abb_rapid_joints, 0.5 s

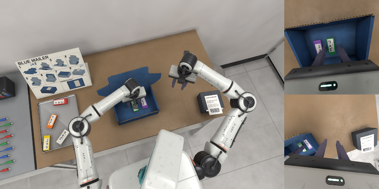R joints 111 54 -91 95 -76 105 -101, 461 -296 161, 0 0 -100, -58 -82 0, 40. L joints 97 1 -94 72 -83 88 -110, 481 -47 37, 0 0 -100, 1 100 0, 48. Torso joints 305. Base. Camera 97 40 1181, 35 -12 -93, -31 -95 1
T_ROB_R: MoveAbsJ [110.6,53.7,-90.6,95.2,-76.2,104.8,-101.3], vmax, fine, tool0;
T_ROB_R: g_MoveTo 40.1;
T_ROB_L: MoveAbsJ [96.5,1.4,-94.4,71.6,-82.5,87.9,-110.4], vmax, fine, tool0;
T_ROB_L: g_MoveTo 47.9;
Set_torso [304.8];
Set_base [0.0,0.0,0.0];

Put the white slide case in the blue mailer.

T_ROB_L: MoveAbsJ [105.7,10.9,-91.1,79.1,-75.1,94.9,-96.4], vmax, fine, tool0;
